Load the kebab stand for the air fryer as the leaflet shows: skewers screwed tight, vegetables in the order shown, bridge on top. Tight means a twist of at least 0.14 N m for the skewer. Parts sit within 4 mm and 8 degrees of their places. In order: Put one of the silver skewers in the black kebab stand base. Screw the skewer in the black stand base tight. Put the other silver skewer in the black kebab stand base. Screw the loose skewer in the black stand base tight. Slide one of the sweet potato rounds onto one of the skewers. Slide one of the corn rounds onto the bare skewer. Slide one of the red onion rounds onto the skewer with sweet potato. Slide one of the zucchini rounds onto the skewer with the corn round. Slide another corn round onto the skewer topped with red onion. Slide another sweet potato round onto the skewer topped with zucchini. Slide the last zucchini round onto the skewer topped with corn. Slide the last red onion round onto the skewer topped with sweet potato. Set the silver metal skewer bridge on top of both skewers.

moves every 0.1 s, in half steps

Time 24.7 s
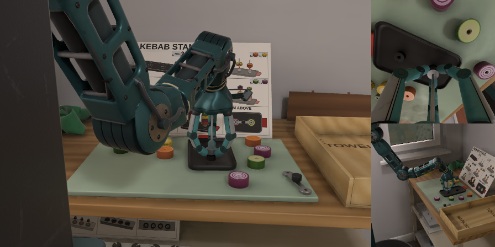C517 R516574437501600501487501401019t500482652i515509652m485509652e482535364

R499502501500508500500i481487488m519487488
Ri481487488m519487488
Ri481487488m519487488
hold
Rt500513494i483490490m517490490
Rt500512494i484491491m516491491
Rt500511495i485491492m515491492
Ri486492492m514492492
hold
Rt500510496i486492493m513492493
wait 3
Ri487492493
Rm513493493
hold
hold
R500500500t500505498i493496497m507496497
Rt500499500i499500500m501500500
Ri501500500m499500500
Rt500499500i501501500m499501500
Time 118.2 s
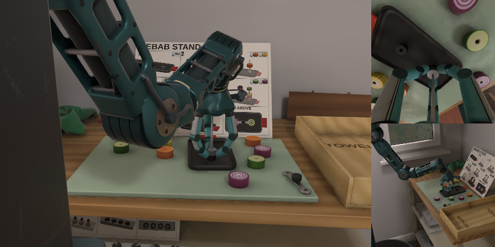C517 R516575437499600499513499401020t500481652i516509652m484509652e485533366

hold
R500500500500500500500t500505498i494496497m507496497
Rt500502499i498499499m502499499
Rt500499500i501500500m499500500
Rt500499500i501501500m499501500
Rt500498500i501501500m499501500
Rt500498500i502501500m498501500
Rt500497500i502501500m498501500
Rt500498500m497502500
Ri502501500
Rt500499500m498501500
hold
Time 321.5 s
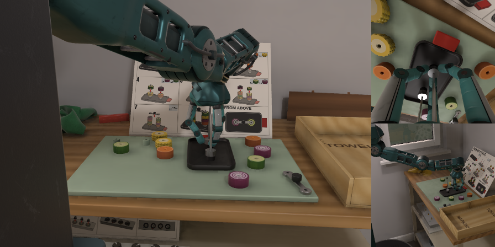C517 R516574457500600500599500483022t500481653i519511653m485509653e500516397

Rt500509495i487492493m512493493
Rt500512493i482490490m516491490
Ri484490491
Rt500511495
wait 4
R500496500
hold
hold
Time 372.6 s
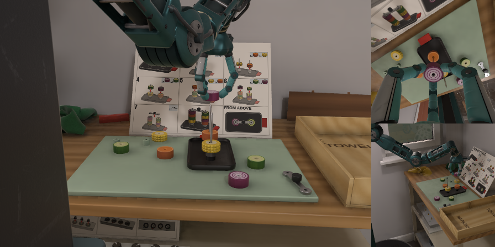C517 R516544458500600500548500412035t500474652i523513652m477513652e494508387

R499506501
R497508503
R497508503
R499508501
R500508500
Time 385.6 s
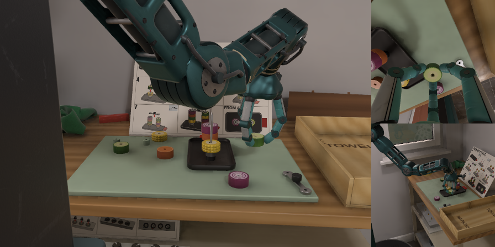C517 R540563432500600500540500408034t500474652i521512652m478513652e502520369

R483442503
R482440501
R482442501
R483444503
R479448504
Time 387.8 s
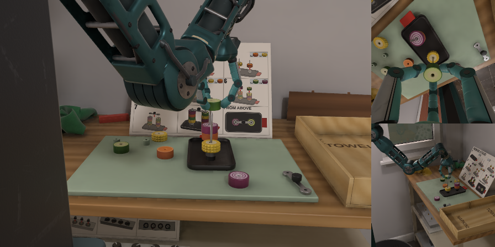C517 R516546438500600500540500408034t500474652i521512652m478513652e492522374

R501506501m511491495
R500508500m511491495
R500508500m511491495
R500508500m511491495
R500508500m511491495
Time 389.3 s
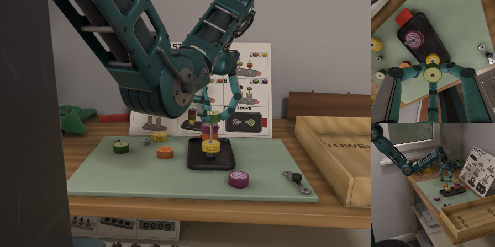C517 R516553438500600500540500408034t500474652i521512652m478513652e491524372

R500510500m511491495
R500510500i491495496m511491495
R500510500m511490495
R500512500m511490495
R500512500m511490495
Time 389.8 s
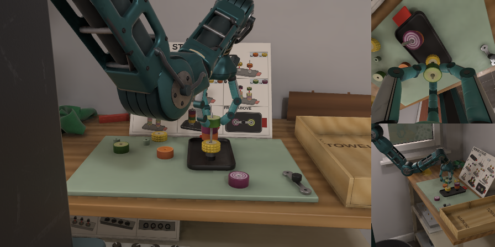C517 R516556438500600500540500408034t500474652i521512652m478513652e490525371

R500510500m511490495
R500510500m510490495
R500512500m510490495
R499512499m511490495
R499512499m510490495
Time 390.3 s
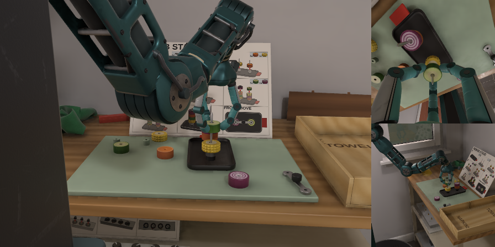C517 R516559438500600500540500408034t500474652i521512652m478513652e490526370

R500512500m510490495
R500512500m510490495
R500510500m510490495
R500510500m510490495
R500510500m510490495
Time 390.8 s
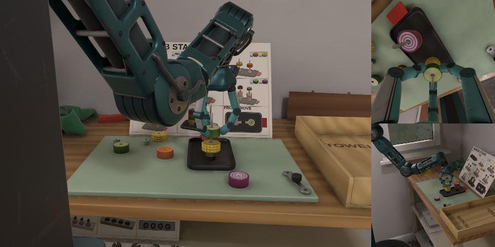C517 R516561438500600500540500408034t500474652i521512652m478513652e489527370

R500512500m510490495
R500512500m510490495
R500512500m510490495
R500510500m510490495
R500510500m510490495
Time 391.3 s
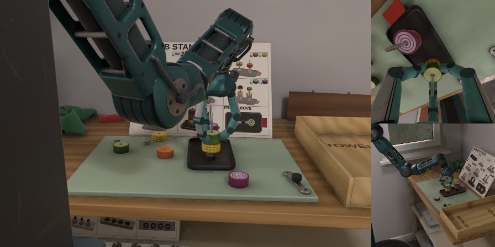C517 R516564438500600500540500408034t500474652i521512652m478513652e489527369

R500508500i492495496m510490495
R500506500t500510496m510490495
R500504500m510490495
Rm510490495
R501504499m511490495
R500504500m511490495
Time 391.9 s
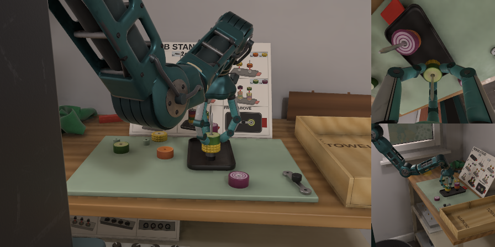C517 R516566438500600500540500408034t500474652i521512652m478513652e488527369

Ri491495496m511489494
Rt500511495i489494495m513488493
Rt499513495i487492495m514487493
Ri486492494m515487493
Rt500510497i490494496m511490495
Rt500503499i497498499m504496499
Rt500499500i501500500m499500500
Rt500499500i501501500
Rt500498500i502501500m499501500
Rt500498500i502501500m498501500
Rt500496500i504502500m496502500
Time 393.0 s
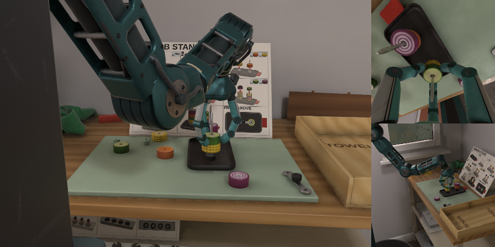C517 R516566438500600500540500408039t500472652i523513652m476514653e488528369

Rt500498500
Rt500498500i504502500
Rt500499500
Rt500498500
Ri501501500
hold
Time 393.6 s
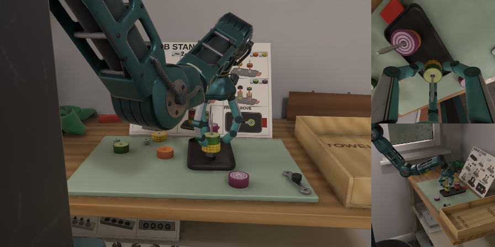C517 R516566438500600500540500408048t500467652i528516652m472516653e488528369

Rm499500500
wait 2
R500492500
R500482500
R500470500
R500462500
R499452499
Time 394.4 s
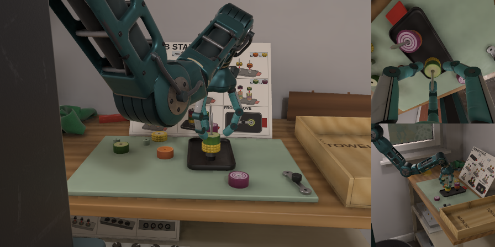C517 R516561438500600500540500408049t500467652i528516652m472516653e489526370

R499444499
R499438501
R496438504
R483454517500504500500
R470470533500506500500
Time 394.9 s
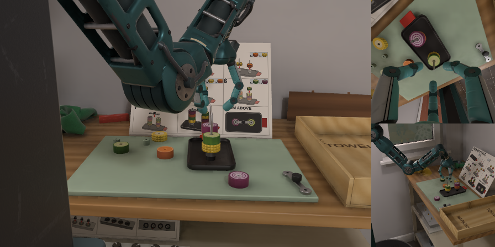C517 R515546439500600500539500408049t500467652i528516652m472516653e491523374

R462488544499506501500
R460498548499506499500
R458502548500508500500
R459502547500508500500
R460502548500508500500
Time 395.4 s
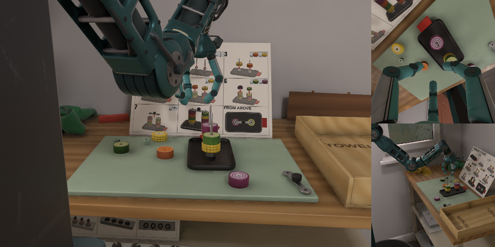C517 R505545451500600499533499406049t500467652i528516652m472516653e486519381

R460502551501506499500
R460508548503508500500
R460516545500508500500
R463528542500510500500
R465536538501510499500
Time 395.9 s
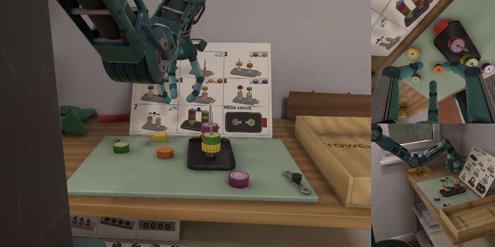C517 R495548463500600499526499403049t500467652i528516652m472516653e480515388

R466540537503510500500
R466540537503508500500
R466538537500508500500
R467538535500508500500
R472540534503508500500
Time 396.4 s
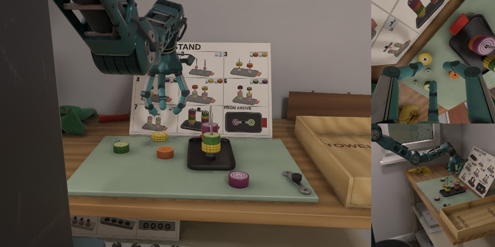C517 R486559472500600499518499402049t500467652i528516652m472516653e475512392

R477548525503508500500
R486546514
R494540506
R500532500
R500526500
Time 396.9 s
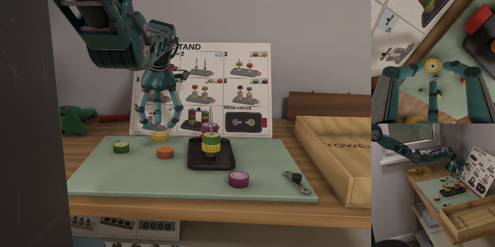C517 R483569476500600500515500401049t500467652i528516652m472516653e473510394

R500514500500500500500
hold
hold
hold
R500502500500502500500
R500508503500506500500
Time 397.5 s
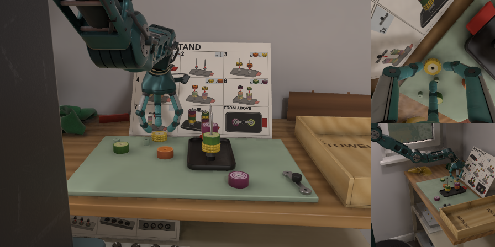C517 R483571476500600500514500401049t500467652i528516652m472516653e473510394

R500512503500508500500
R500512503500510500500
R500510503500508500500
R500510503
R499512501
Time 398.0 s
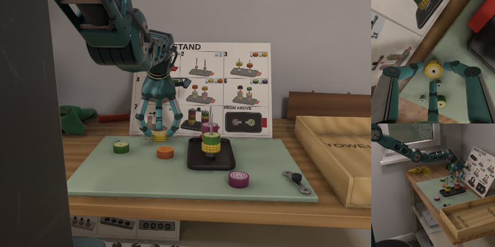C517 R483575477500600500508500400049t500467652i528516652m472516653e473509395

R499512501
R499512501
R500512500
R500508500
hold
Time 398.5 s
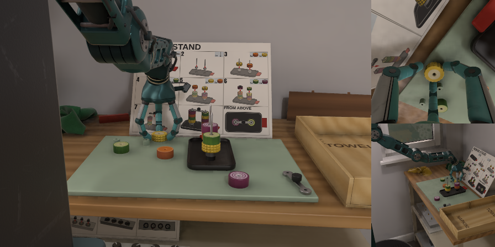C517 R482577477500600500508500400049t500467652i528516652m472516653e473508395

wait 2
Rt500504500i496498500m505497500
hold
Rt500504500i496498500
Rt500504500i501500500m501500500
Rt500504500
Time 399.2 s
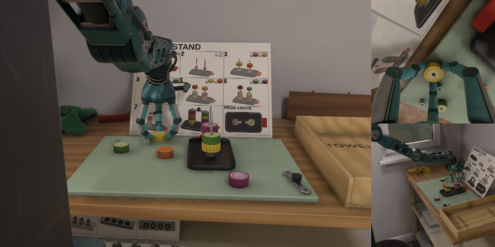C517 R482577477500600500508500400041t500472652i526515653m475514653e473508395

Rt500504500
Rt500502499i495497499m505497498
Rt500505498i490494497m511494496
Rt500504498i491495497m510494496
Rt500505498i491495497m511494496
R500500500t500507497i489494496m512493495
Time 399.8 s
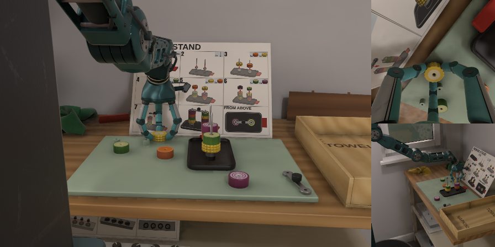C517 R482577477500600500508500400038t500475652i525515652m476514652e473508395

Ri488494496m513493495
hold
hold
R500492500
R500484500
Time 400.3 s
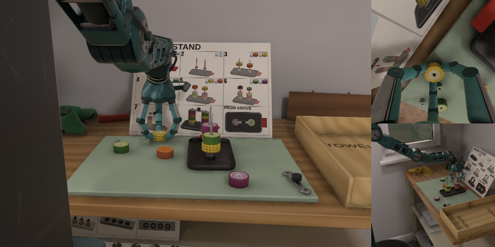C517 R483576477500600500508500400037t500475651i525514652m476514652e473508395

R500472500
R501464499
R507454496500496500500
R513450490500492500500
R523450486500488500500
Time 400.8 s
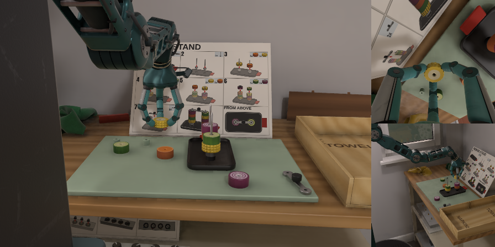C517 R484566476500600500512500401037t500475651i525514652m476514652e473510393

R530452482499486499500
R534452483499486499500t500508497i486493494m514492494
R534454483499486501500t500506498i488494495m512493495
R531456483499484501500i488494495
R531456483500484500500i488495496
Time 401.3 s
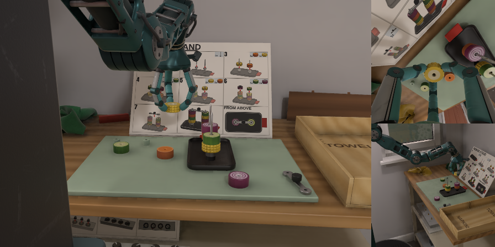C517 R492554471500600500525500403037t500475652i525514652m476514652e479511392

R531454483500484500500i488495496
R531454483499486501500i488495496
R534456483499486501500i488495495
R537466480500486500500i488495495
R544478476500486500500i488495495
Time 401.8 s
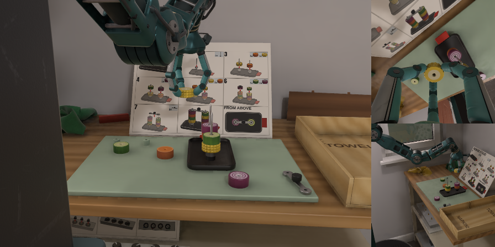C517 R501544466500600501537501407037t500475652i525514652m476514652e485508392

R547490473497488500500i488495496
R550494470497488500500i488495496
R548496472500490500500i488495496
R542500475500490500500i488495496
R535504479500492500500i488495496
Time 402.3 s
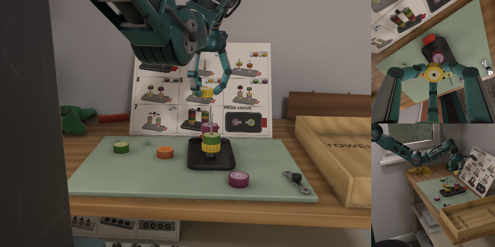C517 R513543460500600500546500411037t500475652i525514652m476514652e492508389

R523510486i487495496m512492495
R511514492500498500500i487495496
R503510497i487495495
R501504499i487495495
R500500500i487495495
Ri487495495m512492495
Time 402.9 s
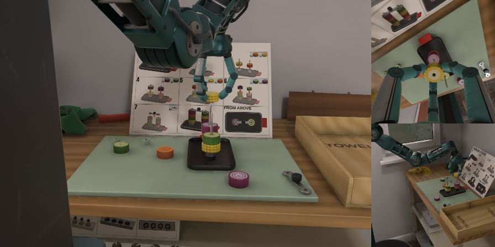C517 R516545458500600500548500412037t500475652i525514652m476514652e494509387

Ri487495495m512492495
R499502501i487495495m512492495
R499504501i487495495m512492495
R500506503i487495495m512492495
R501506501i487496495m512492495
R500506500i487496496m512492495
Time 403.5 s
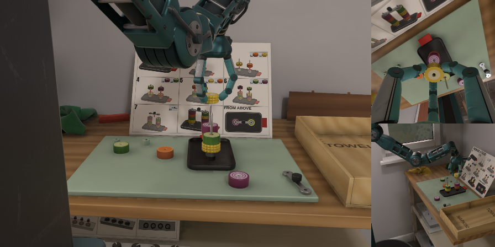C517 R516546458500600500548500412037t500475652i525514652m476514652e494509388

R501508499i487496496m512492495
R501508499i487496496m512492495
R501508499i487496495m512492495
R500508500i487496495m512492495
R500508500i487496495m513492495
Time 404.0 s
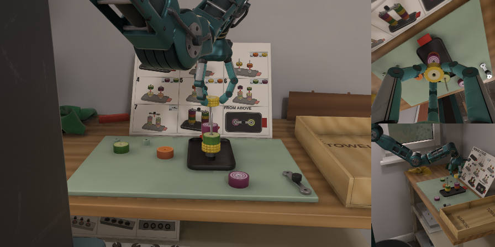C517 R516548458500600500548500412037t500475652i525514652m476514652e494509387

R500508500i487496496m513492495
R500508500i487496496m513492495
R500510500i487496496m513492495
R500510500i487496495m513492494
R500510500i487496495m513492494
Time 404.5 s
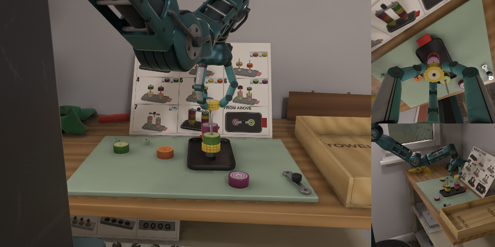C517 R516550458500600500548500412037t500475652i525514652m476514652e494510387

R500510500i487496495m513492494
R500512500i487496495m513492494
R500512500i487496496m513492495
R500512500i487496496m513492495
R499510499i487496496m513492495
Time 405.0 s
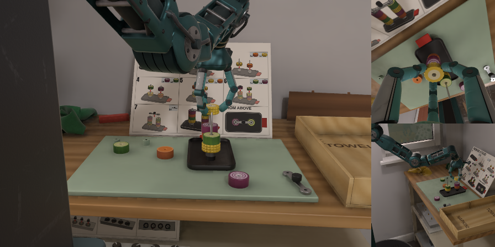C517 R516553458500600500548500412037t500475652i525514652m476514652e493511386

R499510499i487496495m513491494
R500510500i487496495m513491494
R500512500i487496495m513491494
R500512500i488496495m513491494
R500512500i488496496m513491494
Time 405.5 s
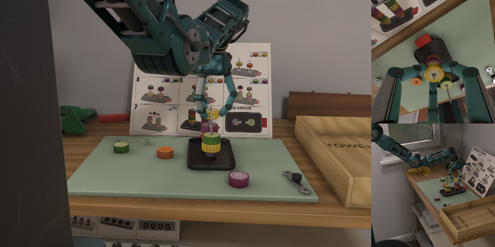C517 R516556458500600500548500412037t500475652i525514652m476514652e493511386

R500512500i488496496m513491494
R500512500i488496496m513491494
R500510500i487496496m513491494
R499510501i487496496m513491494
R499510501i487496496m513491494
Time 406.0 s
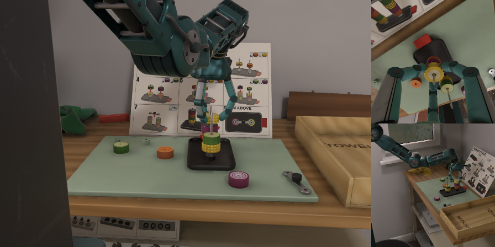C517 R516559458500600500548500412037t500475652i525515652m476514652e493512385

R500508500i487496496m513491494
R500506500i487496496m513491494
Ri487496496m513491494
R500502500i487496496m513491494
R500502500i487496495m513491494
